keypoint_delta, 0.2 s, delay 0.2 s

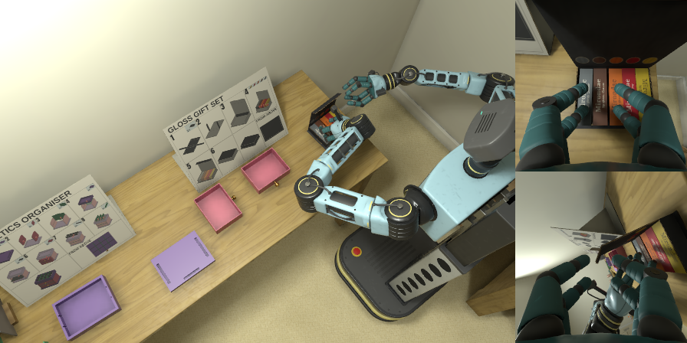R 312 1364 916, -95 20 -23, 27 91 -31, 29, tips 19 -22 131, 19 22 131, -19 22 131, -19 -22 131. L 247 1462 832, -36 82 45, 77 0 63, 35, tips 18 26 131, 19 -25 131, -19 -26 132, -19 26 133. Base. Camera 1515, -1 91 41, 100 2 0

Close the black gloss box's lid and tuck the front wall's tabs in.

R487495583509540475524538491t500500500i500501500m500499500r500500500 L509436492508506497501506491t500500500i500501500m500501499r500500499 B500500500
